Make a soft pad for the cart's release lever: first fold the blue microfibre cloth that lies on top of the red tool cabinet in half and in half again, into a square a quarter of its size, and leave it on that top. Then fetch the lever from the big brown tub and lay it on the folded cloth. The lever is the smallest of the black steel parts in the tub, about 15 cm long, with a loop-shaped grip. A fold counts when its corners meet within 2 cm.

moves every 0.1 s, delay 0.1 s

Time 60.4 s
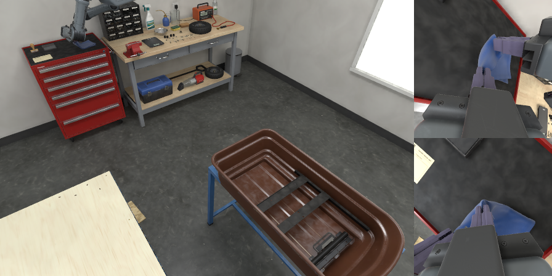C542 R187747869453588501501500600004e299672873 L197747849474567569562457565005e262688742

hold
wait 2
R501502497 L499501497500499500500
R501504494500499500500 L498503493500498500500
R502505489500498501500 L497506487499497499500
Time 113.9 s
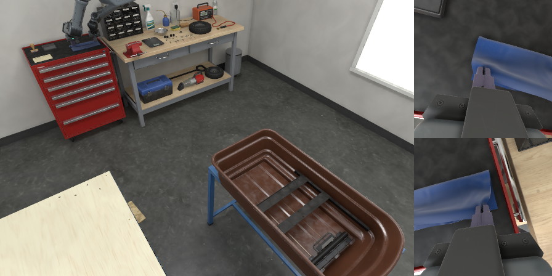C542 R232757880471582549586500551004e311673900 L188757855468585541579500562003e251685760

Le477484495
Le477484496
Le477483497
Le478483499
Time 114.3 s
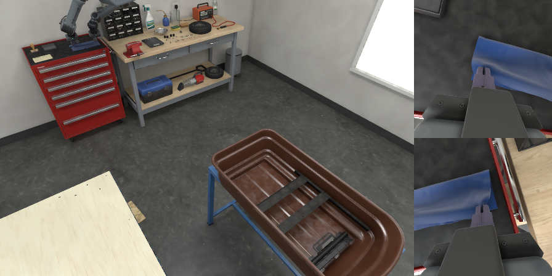C542 R232757880471582549586500551004e311673900 L188757855468585541579500562003e241679757

L500500500e480482501
Le480482502
Le481481503
Le482481504
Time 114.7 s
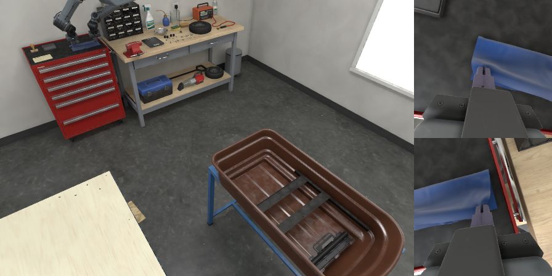C542 R232757880471582549586500551004e311673900 L188757855468585541579500562003e232671757

R499497501 L499498499e485483504
R497490502 L497491501e490488502
R495480504499499499500 L494481504e492491501
R492468507499498499500 L491470508499500501500
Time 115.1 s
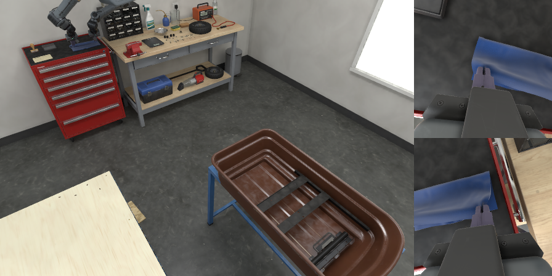C542 R232755880471582549586500551004e311673900 L187755855468585542579499562003e226664758

R490459508499497499500 L490461509
R491456506500496499500 L492457507
R494455502500496499500 L495456503
R498454498500495500500 L499455499e490484493
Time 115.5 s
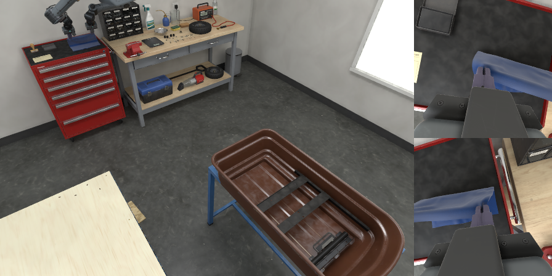C542 R228738883470584546584500555004e315675902 L184739859467585541579501562003e222659757

R501453496500495500500 L501454496e490483492
R502452495501495500500 L503454495e491484493
R502454494501494500500 L504455493e492485494
R503457493501495500500 L504458492e493485494
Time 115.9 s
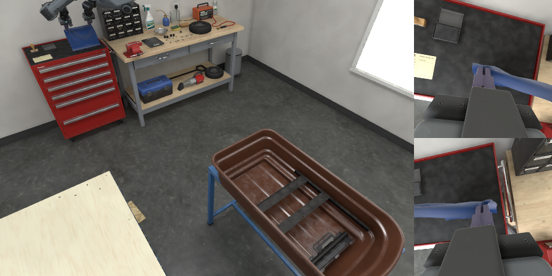C542 R228717882466584543579500561004e320683891 L184719857467585541579501562003e218652754

R506463488501496500500 L506464488e494486492
R510473481e505507474 L510473481e496488485
R514482476e508505487 L514482476e498487479
R515486474e509504493 L515487474e500488476
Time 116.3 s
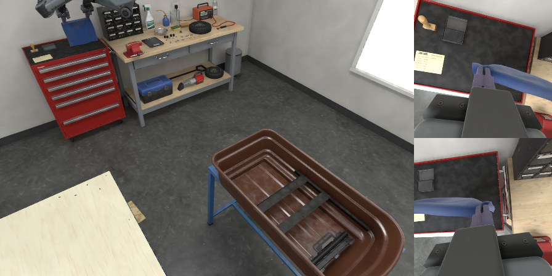C542 R231701877464584541575500566004e322687876 L187703851467585541579501562003e215646749

R513489475e507504495 L514490476e502491478
R510493481500499499500e504502501 L511493482
R506496489e503500505 L507496489
R503498496e501500504 L503499495
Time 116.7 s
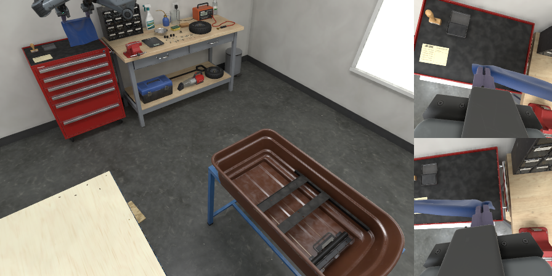C542 R236696867464584541575500566004e325689874 L193698842467585541579501562003e216642739

L501500498
hold
hold
hold
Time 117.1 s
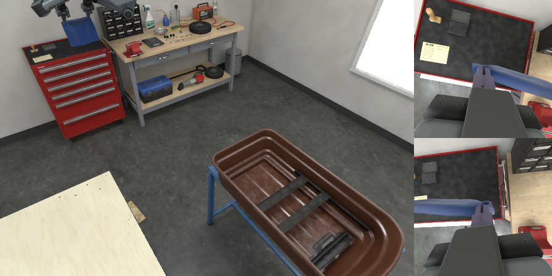C542 R237696866464584541575499566004e326689875 L194697840467585541579501562003e216642738

hold
hold
hold
hold
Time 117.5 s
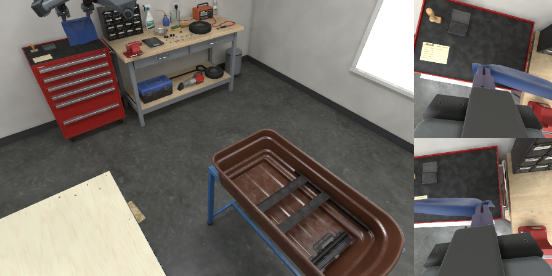C542 R237696866464584541575499566004e326689875 L194697840467585541579501562003e216642738

hold
hold
hold
hold
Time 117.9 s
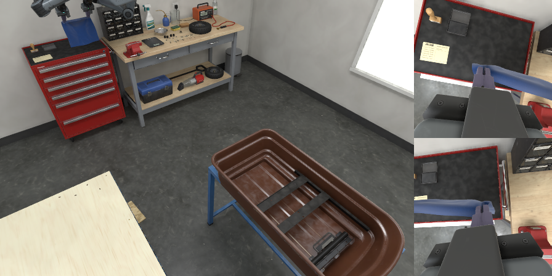C542 R237696866464584541575499566004e326689875 L194697840467585541579501562003e216642738

hold
hold
hold
hold
